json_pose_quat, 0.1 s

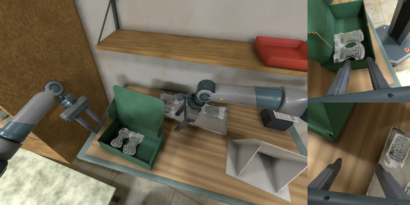R 572 -129 937, 12 30 -95, 99 -13 8, 87. L 522 280 952, -25 -59 -76, -92 40 -1, 40. Base. Head 0 46. Camera 136 0 1538, 69 0 -72, 0 -100 0
{"right": {"position": [0.572, -0.129, 0.937], "rotation": [0.074, -0.739, -0.654, -0.145], "gripper": 0.087}, "left": {"position": [0.522, 0.280, 0.952], "rotation": [0.284, 0.514, -0.786, 0.192], "gripper": 0.040}, "base": [0.000, 0.000, 0.000], "head": [-0.002, 0.802]}

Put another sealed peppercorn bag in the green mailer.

{"right": {"position": [0.631, -0.119, 0.924], "rotation": [0.094, -0.776, -0.600, -0.171]}}
